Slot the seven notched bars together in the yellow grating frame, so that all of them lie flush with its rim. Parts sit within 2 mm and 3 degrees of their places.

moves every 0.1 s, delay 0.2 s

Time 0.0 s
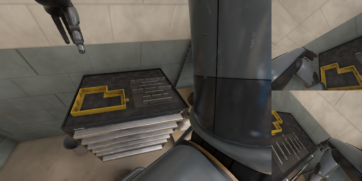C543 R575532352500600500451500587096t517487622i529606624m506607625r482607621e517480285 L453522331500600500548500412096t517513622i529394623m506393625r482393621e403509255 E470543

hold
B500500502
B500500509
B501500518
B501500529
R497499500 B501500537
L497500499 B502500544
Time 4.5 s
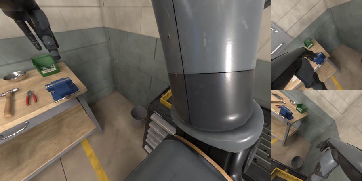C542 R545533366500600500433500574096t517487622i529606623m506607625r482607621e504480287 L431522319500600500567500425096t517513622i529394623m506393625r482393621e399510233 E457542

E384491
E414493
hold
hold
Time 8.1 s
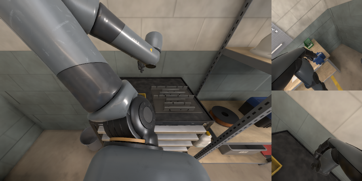C539 R512566385498599517489483598012t517531623i525559624m506560624r487540566e456489301 L388524250500600500599500489096t517513622i529394623m506393625r482393621e422511165 E415539

R557530481t500498501m500502501
R552528477
R547526474t500501500
R541523473t500501500
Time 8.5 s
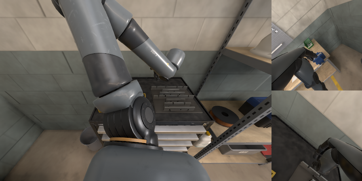C539 R538579379499598518496482598010t517533623i525559625m506560624r487540567e471491321 L388524250500600500599500489096t517513622i529394623m506393625r482393621e422511165 E415539

R535520474
R529516477
R523513481e519522520
R516509486e512520516
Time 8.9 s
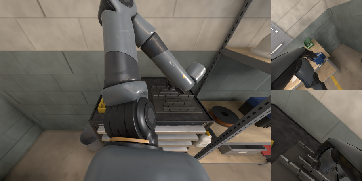C539 R556589368500598518496482598010t517533623i525560625m506561625r487540567e488498335 L388524250500600500599500489096t517513622i529394623m506393625r482393621e422511165 E415539

R509505491e506514510
R504502496
hold
R500500500
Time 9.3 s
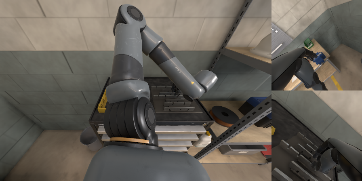C539 R563593361500598518496482598010t517533623i525560625m506561625r487540567e494506342 L388524250500600500599500489096t517513622i529394623m506393625r482393621e422511165 E415539

hold
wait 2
R499502501
R498504501
R498505501
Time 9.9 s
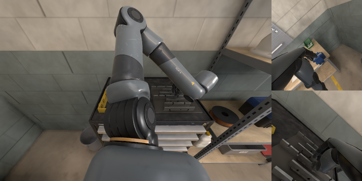C539 R564594361500598518496482598010t517533623i525560625m506561625r487540567e494506342 L388524250500600500599500489096t517513622i529394623m506393625r482393621e422511165 E415539

R498506501
R498506501
R499506500
R500505500
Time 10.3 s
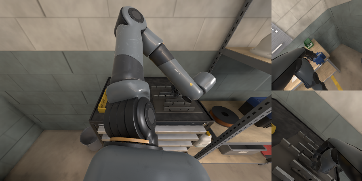C539 R563596362500598518496482598010t517533623i525560625m506561625r487540567e495507342 L388524250500600500599500489096t517513622i529394623m506393625r482393621e422511165 E415539

R500505500
R500506500
R500506500
R500505500
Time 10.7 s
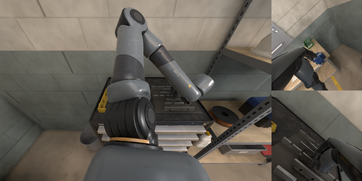C539 R562598362500598518496482598010t517533623i525560625m506561625r487540567e495507343 L388524250500600500599500489096t517513622i529394623m506393625r482393621e422511165 E415539

hold
hold
hold
R500501500t500505500i499494500m500495500
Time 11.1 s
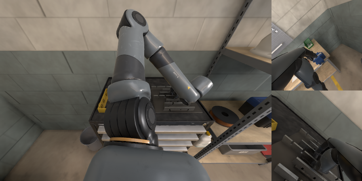C539 R562600362500598518496482598010t517533623i525560625m506561625r487540567e496508343 L388524250500600500599500489096t517513622i529394623m506393625r482393621e422511165 E415539

R500502500
Rt500505500i499493500m500494500
Rt500499500i500498499m500494500
Rt501507498i500494498m500497498r500500499
Rt502522491i499488495m500492495r500500497
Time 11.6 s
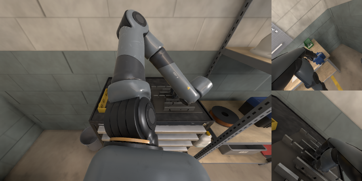C539 R562601362500598518496482598002t517537624i524556626m506556625r487540567e497509344 L388524250500600500599500489096t517513622i529394623m506393625r482393621e422511165 E415539

Rt505535482i499483492m500487491
Rt505536480i498481490m500485490r500500497
Ri498480490m500484490r500500497
Rt506534481i498479490r500500497
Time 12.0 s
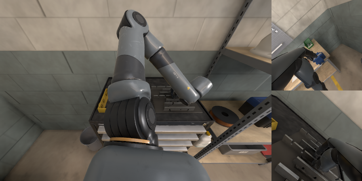C539 R562601362500598518496482598000t517539623i524554625m506554624r487540565e497509344 L388524250500600500599500489096t517513622i529394623m506393625r482393621e422511165 E415539

R500495499t506534482r500500497
R500489499r500500497
R500482500500499500500
R498477500500498500500r500501497
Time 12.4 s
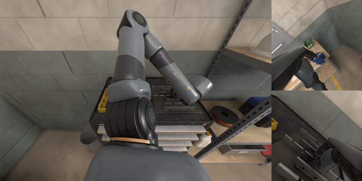C539 R562600362500598518496482598000t516539623i524555625m506554624r487540561e496508343 L388524250500600500599500489096t517513622i529394623m506393625r482393621e422511165 E415539

R495474498500494500500
R490475497500489500500
R485480496500483500500r500501499
R481486496499478501500
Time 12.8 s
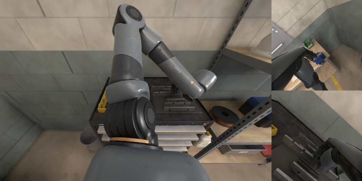C539 R561592362499598517491483598000t516539623i524555625m506554624r487541557e493505341 L388524250500600500599500489096t517513622i529394623m506393625r482393621e422511165 E415539

R477492495499473501500
R474497494500469500500
R470499493500465500500
R466500493499462500500
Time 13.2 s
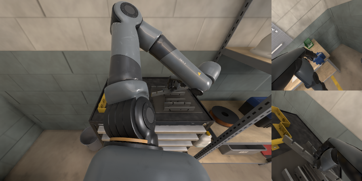C539 R553586360494599515462484591000t516539623i524555625m506554624r486542556e491504340 L388524250500600500599500489096t517513622i529394623m506393625r482393621e422511165 E415539

R463500492499459500500
R461499492500457500500
R460499492500455501500
R459499491499454500500
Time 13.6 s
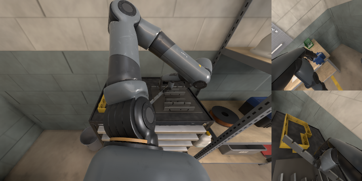C539 R539586357488599509420485557000t516539623i524555625m506554624r486542556e489503339 L388524250500600500599500489096t517513622i529394623m506393625r482393621e422511165 E415539

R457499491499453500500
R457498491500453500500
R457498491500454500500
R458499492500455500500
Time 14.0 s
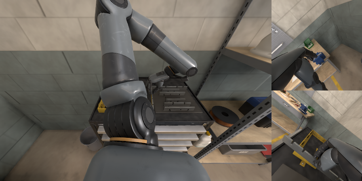C539 R521586353486599499401486495000t516539623i524555625m506554624r486542556e482497333 L388524250500600500599500489096t517513622i529394623m506393625r482393621e422511165 E415539

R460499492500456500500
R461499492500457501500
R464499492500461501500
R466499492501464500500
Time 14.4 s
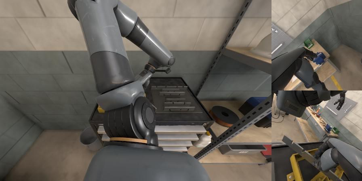C539 R504586349490599491426487435000t516539623i524555625m506554624r486542556e473492323 L388524250500600500599500489096t517513622i529394623m506393625r482393621e422511165 E415539

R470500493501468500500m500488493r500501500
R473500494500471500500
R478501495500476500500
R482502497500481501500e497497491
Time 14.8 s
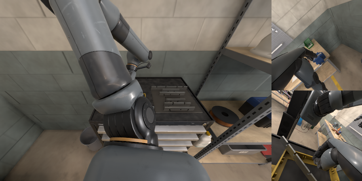C539 R489586346497599488470488405000t516546621i524552624m506549621r486543556e466488314 L388524250500600500599500489096t517513622i529394623m506393625r482393621e422511165 E415539

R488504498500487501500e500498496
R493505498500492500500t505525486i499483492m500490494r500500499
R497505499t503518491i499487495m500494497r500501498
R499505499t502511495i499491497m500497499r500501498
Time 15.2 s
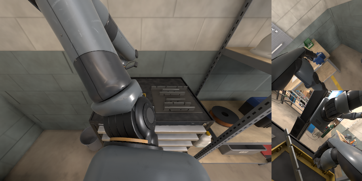C539 R481587344500599488500488401000t516546621i524552624m506549621r486543556e464487310 L388524250500600500599500489096t517513622i529394623m506393625r482393621e422511165 E415539

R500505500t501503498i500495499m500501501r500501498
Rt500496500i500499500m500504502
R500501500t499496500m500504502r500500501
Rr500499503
